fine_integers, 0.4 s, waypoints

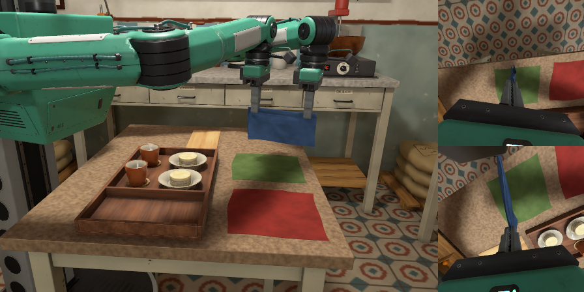R 559 209 152, 0 0 -100, -5 -100 0, 2. L 704 202 151, 0 0 -100, -5 -100 0, 2. Base. Camera 763 -712 373, -30 89 -34, 95 32 1
55923,20910,15239,31403,-749,-66,193,70431,20159,15128,-31374,710,43,191,0,0,0

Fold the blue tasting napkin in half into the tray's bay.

55937,20978,15214,31385,-754,-59,0,70468,20238,15093,-31393,712,27,0,57,-1466,-1386
